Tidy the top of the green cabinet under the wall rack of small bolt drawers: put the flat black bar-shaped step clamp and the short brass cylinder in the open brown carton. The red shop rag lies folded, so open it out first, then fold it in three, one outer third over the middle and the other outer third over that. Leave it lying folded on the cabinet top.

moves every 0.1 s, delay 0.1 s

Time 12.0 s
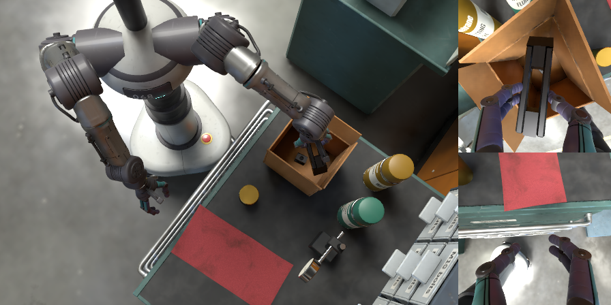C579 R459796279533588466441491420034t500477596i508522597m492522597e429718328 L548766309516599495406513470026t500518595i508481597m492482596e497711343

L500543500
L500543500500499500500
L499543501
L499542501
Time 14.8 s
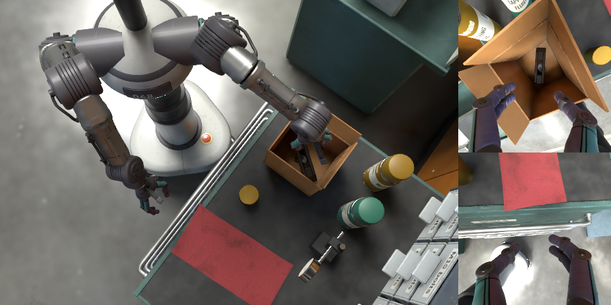C579 R459796279533588466441491420034t500477596i508522597m492522597e429718328 L546764308516599496405515472045t500529596i508472597m492473597e496711343

L463492472509525496500t500501500i500499500m500498500
L459499469510528495500t500504500i500496500m500496500
L458502469510529496500t500502500i500499500m500499500e486508490
L461505472510529496500t500505500i500495500m500496500e495505493
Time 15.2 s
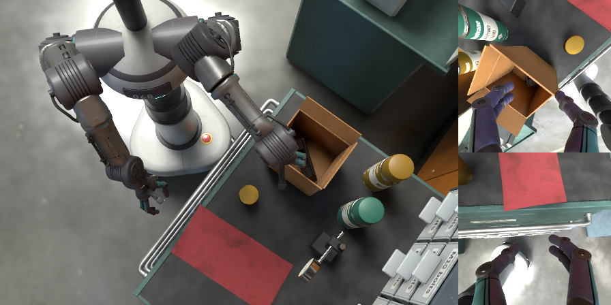C579 R459796279533588466441491420034t500477596i508522597m492522597e429718328 L529758296523597502404523515050t500531596i508470597m492469597e488713340

L466510475510529495500t500501500i500499500m500499500e502504493
L473521479510529495500t500504500i500496500m500496500e505505492
L479534484510528495500t500501500i500499500m500499500e506506490
L487545491509527496500t500504500i500496500m500496500e508507489
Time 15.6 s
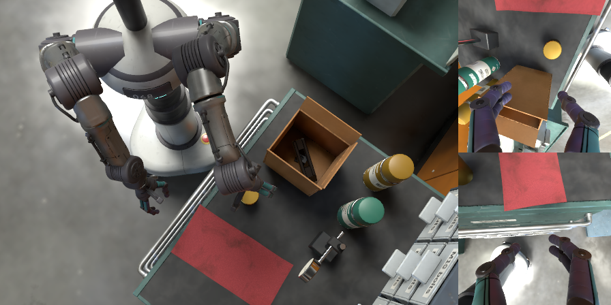C579 R459796279533588466441491420034t500477596i508522597m492522597e429718328 L516765285532595505422523558056t500534596i508467597m492467597e487715337

L495553497508526496500t500501500i500499500m500499500e507510487
L498558500508526496500t500503500i500497500m500497500e502514484
L499556500508524496500
L500535501505515497500m500498500
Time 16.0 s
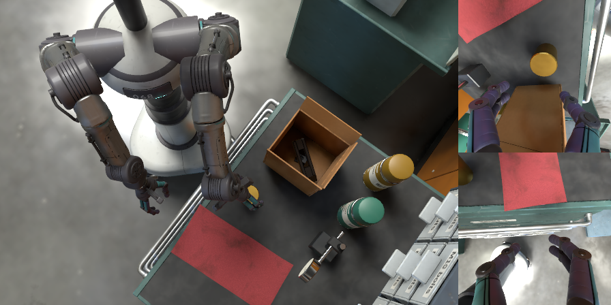C579 R459796279533588466441491420034t500477596i508522597m492522597e429718328 L513789284540592503453518586061t500537596i508464597m492465597e489720331

L500512501502506499500
hold
hold
L501509500t500499500m500501500
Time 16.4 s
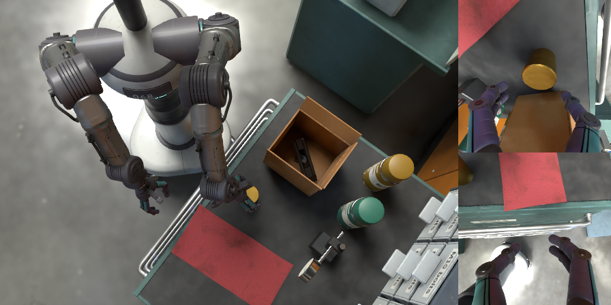C579 R459796279533588466441491420034t500477596i508522597m492522597e429718328 L513795284542591502462515591063t500538596i508463597m492463597e489723327

L502519500500499501500t500494500i500503500m500504500
L502522500t500482499i500512500m500513500
L501519500t500498500i500502500m500502500
L500511501t500493500i500506500m500507500
